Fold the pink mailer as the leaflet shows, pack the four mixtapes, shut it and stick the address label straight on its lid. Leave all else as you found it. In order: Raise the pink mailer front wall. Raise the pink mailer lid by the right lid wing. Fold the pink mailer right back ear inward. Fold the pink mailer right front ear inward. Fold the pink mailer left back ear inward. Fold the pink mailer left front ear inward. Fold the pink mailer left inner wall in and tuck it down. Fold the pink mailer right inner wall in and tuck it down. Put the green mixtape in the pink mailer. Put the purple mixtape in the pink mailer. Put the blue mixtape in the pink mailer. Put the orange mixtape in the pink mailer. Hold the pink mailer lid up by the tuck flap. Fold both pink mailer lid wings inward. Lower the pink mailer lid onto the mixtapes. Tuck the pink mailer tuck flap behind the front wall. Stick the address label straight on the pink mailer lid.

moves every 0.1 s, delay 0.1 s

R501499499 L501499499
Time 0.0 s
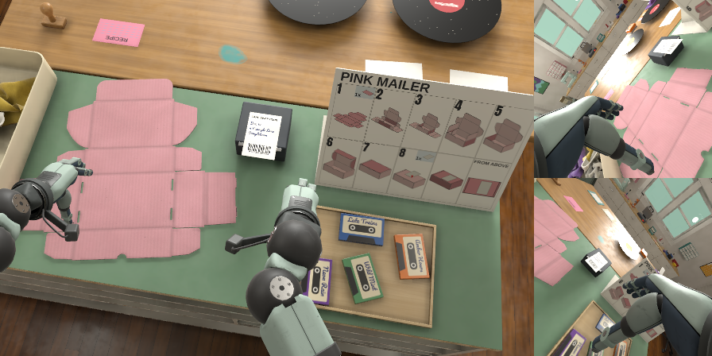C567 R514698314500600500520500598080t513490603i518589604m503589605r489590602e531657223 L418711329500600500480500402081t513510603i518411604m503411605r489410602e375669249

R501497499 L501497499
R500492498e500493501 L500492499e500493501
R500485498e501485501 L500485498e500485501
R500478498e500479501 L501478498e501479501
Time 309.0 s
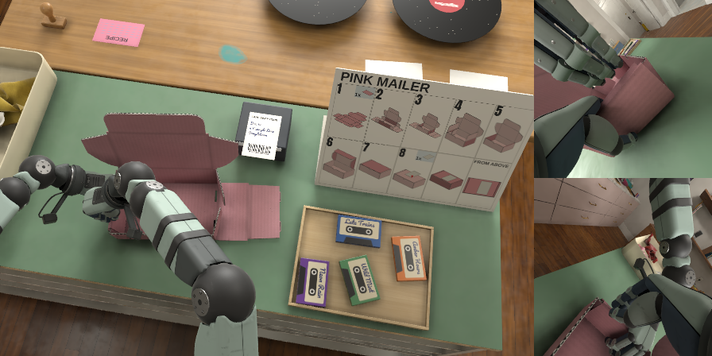C567 R421748331501600500400501504000t513532605i518542605m503542605r490543602e489679278 L421769347521598500402521497015t513473603i517447605m503445604r490443602e365703284

hold
Rt500505498i500497499m500498499
Rt501509497i499494498m500497499
Rt501513495i499491497m500496498
hold
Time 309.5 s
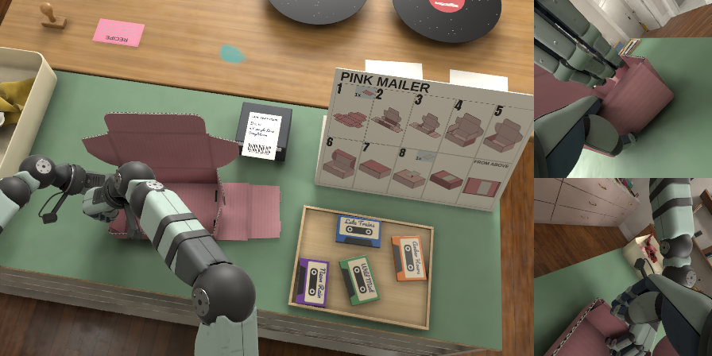C567 R421748331501600500400501504000t513535604i517542606m503541605r490543602e489679278 L421768347521598500402521497015t513473603i517447605m503445604r490443602e365703284

hold
Rt502510496i499493497
Rm501498499
hold
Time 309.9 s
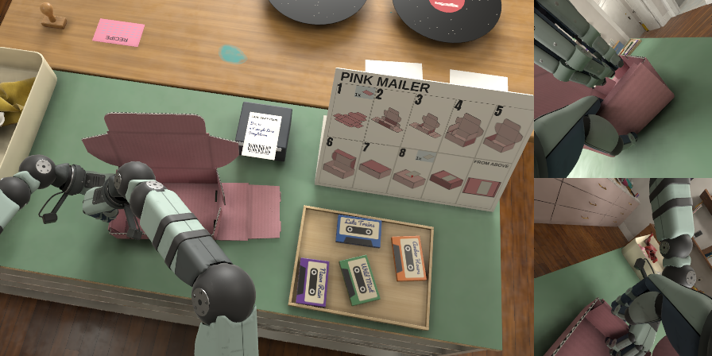C567 R421748331501600500400501504000t512535604i517541605m503540605r490543602e489679278 L421768347521598500402521497015t513473603i517447605m503445604r490443602e365703284

Rt502511496
Rt502513496i500494498
Lt501484495i500510497m500506498r500502500
Rt502511496 Lt503476490i500515495m501508497r500503500
Rt502508497i500496498m500499499 Lt503476490i500516495
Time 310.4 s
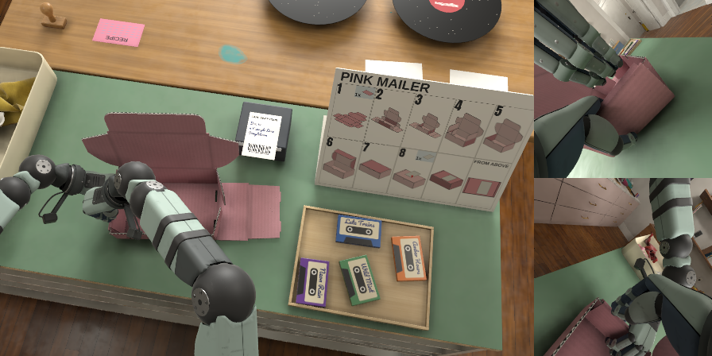C567 R421748331501600500400501504000t512536604i518541605m504541605r490543602e489679278 L421768347521598500402521497012t513471603i517448604m503446604r490444602e365703284

Rt502507497 Li499516494m501508497r500503499
Rt502509497i499495498m500498499 Lm500509497r500503499
Lt502479490i499515494
Rt502510496i499495498 Lt502478490i500516494
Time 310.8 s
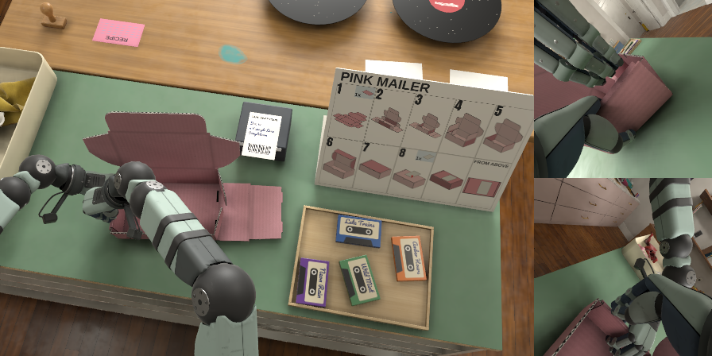C567 R421748331501600500400501504000t512535604i518540605m504541605r490543602e489679278 L421768347521598500402521497006t513468602i517450604m504449604r490447601e365703284

Rt502511496
Rt502510496
Rt502511496
hold
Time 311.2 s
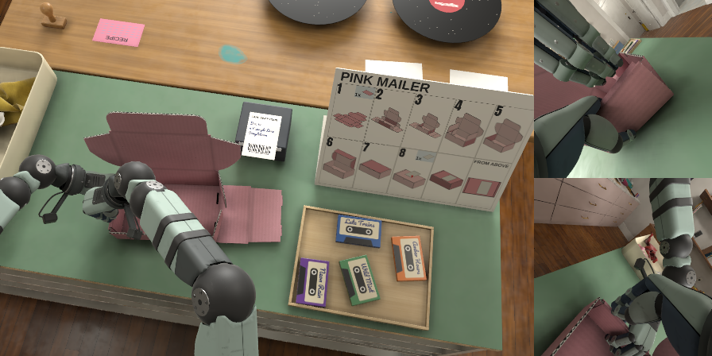C567 R421748331501600500400501504000t512535604i518540605m504541605r490543602e489679278 L421768347521598500402521497006t513469603i520452605m504449604r490447601e365703284

Rt502512496i499494498
hold
Rt502511496i499495498
Rt502509497i500495498
Ri500494498
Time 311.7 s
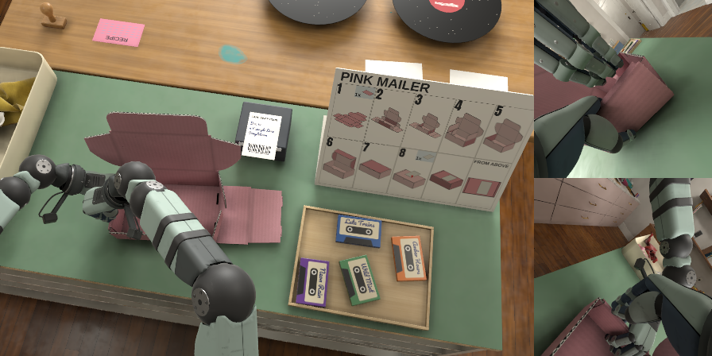C567 R421748331501600500400501504000t512536604i518542605m504541605r490543602e489679278 L421768347521598500402521497006t513469603i520452605m504449604r490447601e365703284

Rt502511496i500492497 Lt503477490m500508497r500502500
Ri499493497
Rt502508497i499494498
Lr501503499
Rt502510496i499493497
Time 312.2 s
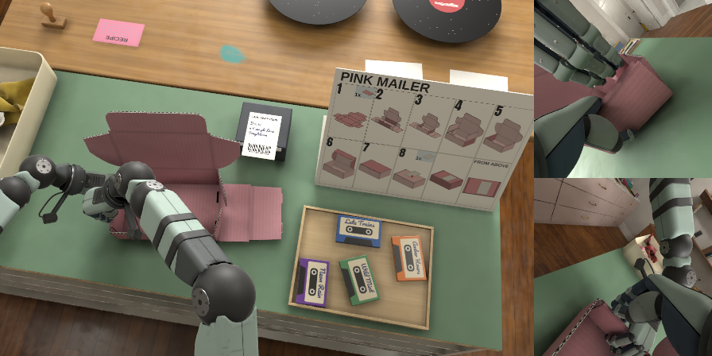C567 R421748331501600500400501504000t512537604i518542606m504541605r490543602e489679278 L421768347521598500402521497005t514469603i520451605m503450604r490447601e365703284

Rt501508497i499493498
Rt502509497
Rt502510496i499493497
Rt502507497i499495498
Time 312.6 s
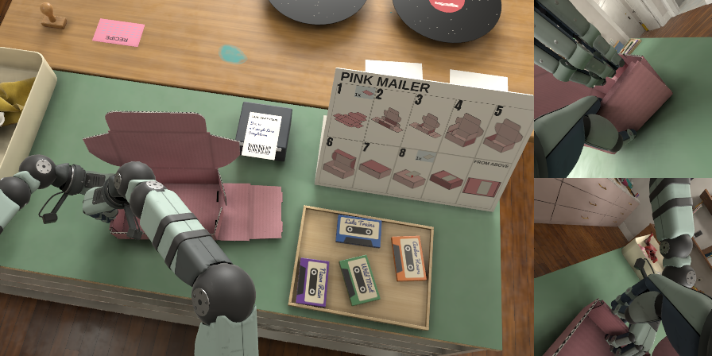C567 R421748331501600500400501504000t512536604i518541605m504541605r490543602e489679278 L421768347521598500402521497005t514469603i520451605m503450604r490448601e365703284

Rt502506498i499496499m500499499
Rt502507498
Rt502510496i499495498m500498499
Rt502512496i499493497m500497499
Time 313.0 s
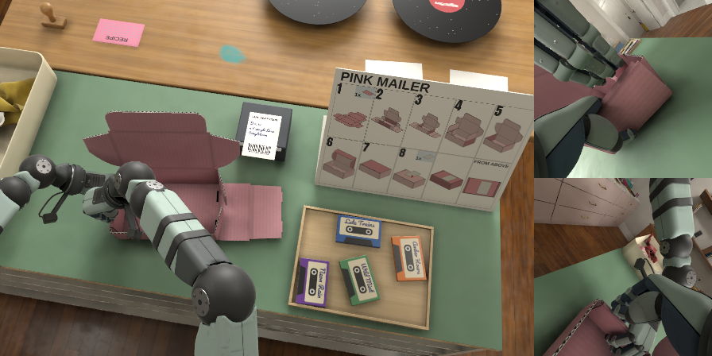C567 R421748331501600500400501504000t512537604i518542605m504541605r490543602e489679278 L421768347521598500402521497005t514469603i520451605m503450604r490448601e365703284

hold
Rt502511496i499492497 Lt503475487i496517492m501509495r500503499
Rt502510496i499493497 L501499498501500498500t503473485i496518491r500504499
Rt502508496 L501499498501500497500t503470484i495520490m500511495
Rt502505498i499495498m500498499 L499499499500500495500m500511495
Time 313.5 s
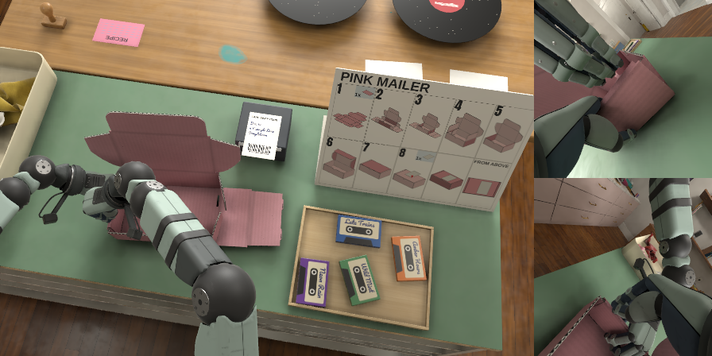C567 R421748331501600500400501504000t511537604i518541605m503541605r490543602e489679278 L422768347523597501403523497004t514468603i521452605m504451604r490449601e365703284

Rt502507498 L499499499500500494500r500504499
Rt503510496i499495498m500497498 L499499499500500494500
Rt503510496i500496498 L500499498500500494500
Rt503509497m500498499 L499499499501500495500
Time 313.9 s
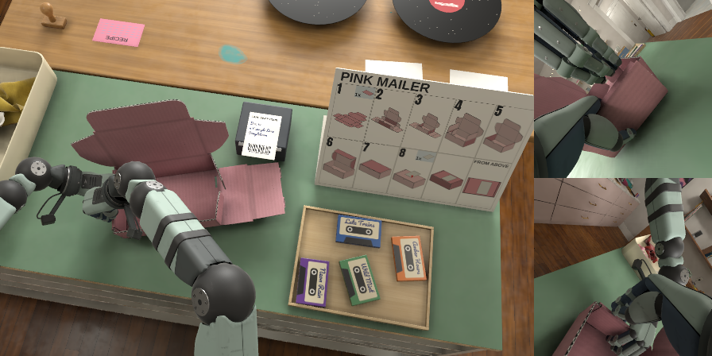C567 R421748331501600500400501504000t511536604i517540605m503541605r490543602e489679278 L421768347531595501405531497004t514468603i518451605m504452604r490451601e362707284

Rt503511496i500495498 L500498499501500496500
Rt503509497i499496498
Rt502506498i499498499m501499499
hold
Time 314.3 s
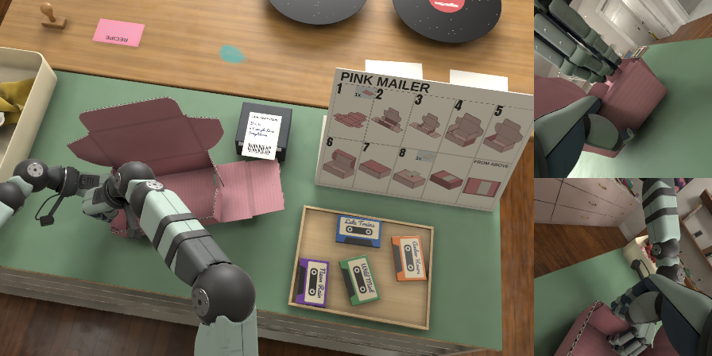C567 R421748331501600500400501504000t511535604i517540605m504541605r490543602e489679278 L421768348534594501406534497004t514468603i518451605m504452604r490451601e361708283

Rt503509497i499496499m500498499
Rt503512496i499495498m500497499
hold
Rt503510496
hold
Ri500493497
Rt503510496i500492497
Rt503511496
L501499498500501501500
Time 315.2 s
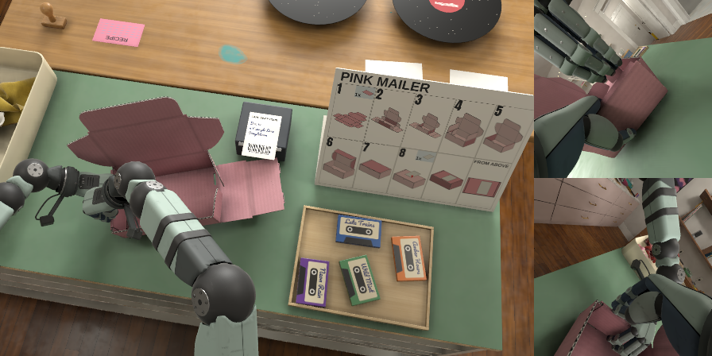C567 R421748331501600500400501504000t511538603i518542605m503541605r490543602e489679278 L421768348534594501406534497004t514468603i518451605m504452604r490451601e361708283

R500498499t502508497i499494497 L501499498500502503500t502471484r500503499
R500497498t502507498i499495498 L501499498500503504500
R500498497t502508497i499494498 L501499497499504505500
R499499497t503511496i499492497 L500499497499505505500
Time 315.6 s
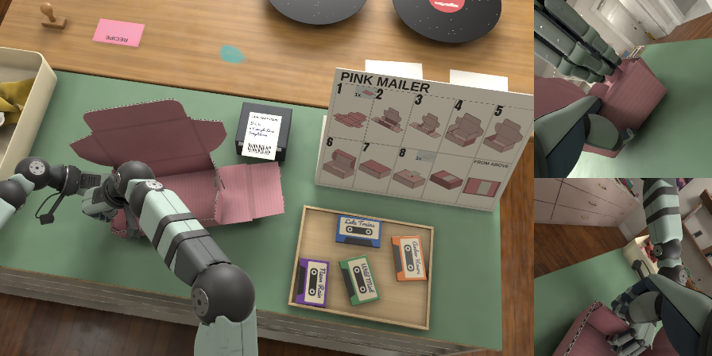C567 R421748331501600500400501504000t511537604i518542605m503541605r490543602e489679277 L421768347530596500404530500003t514468603i518451605m504452604r490452600e364707284

R499500498500501501500t503509496i499493497 L501500497500505504500
R500501498500502501500t502506498i499495498m500498499 L500502495500505504500
R500502497500502500500t502507498i499495498 L501502494500505503500
Rt503510496i499492497m501496498 L501501494500504503500
